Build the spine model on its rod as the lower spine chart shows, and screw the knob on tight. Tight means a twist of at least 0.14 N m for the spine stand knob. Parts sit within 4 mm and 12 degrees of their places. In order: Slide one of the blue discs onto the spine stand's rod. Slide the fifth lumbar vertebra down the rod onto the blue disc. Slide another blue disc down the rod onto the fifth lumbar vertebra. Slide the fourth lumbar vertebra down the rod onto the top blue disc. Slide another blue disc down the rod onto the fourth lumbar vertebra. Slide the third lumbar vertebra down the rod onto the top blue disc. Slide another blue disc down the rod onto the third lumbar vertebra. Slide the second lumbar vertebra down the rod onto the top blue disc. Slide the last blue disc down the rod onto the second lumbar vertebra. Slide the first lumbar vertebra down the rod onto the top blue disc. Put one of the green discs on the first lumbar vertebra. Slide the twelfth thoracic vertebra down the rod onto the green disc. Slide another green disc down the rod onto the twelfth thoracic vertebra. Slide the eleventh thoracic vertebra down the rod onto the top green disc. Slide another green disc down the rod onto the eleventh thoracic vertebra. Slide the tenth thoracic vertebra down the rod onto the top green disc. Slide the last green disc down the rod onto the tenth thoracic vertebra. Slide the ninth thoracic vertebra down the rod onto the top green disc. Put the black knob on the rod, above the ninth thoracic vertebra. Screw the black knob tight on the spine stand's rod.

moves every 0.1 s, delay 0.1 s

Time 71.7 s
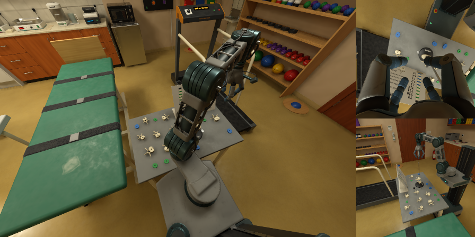C552 R568613381499600499401500512062t500460658i541500657m500541657r459500657e521554327 E478552

R530540528501508499500e534506522
R532543527501509499500e536507521
R533546524501509500500e539507521
R533548521501510500500e541507520
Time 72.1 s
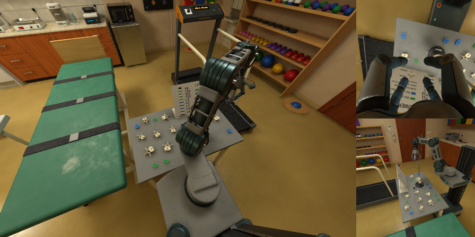C552 R581630392500600499403500524062t500460658i541500657m500541657r459500657e536556337 E478552

R533550517501510500500e542508517
R531550512501511500500e542509514
R529550507501511500500e541510511
R527550502501510499500e540510508
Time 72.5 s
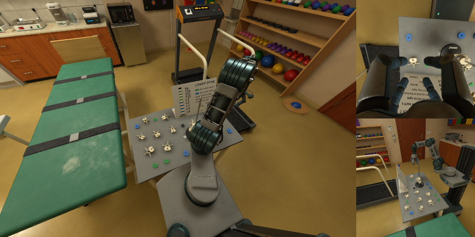C552 R594651397499600499408500539062t500460658i541500657m500541657r459500657e554561344 E478552

R525548497502510499500e538510505
R522546492502510500500e536510502
R518543488501509500500e533510500
R515540485501508500500e530510498
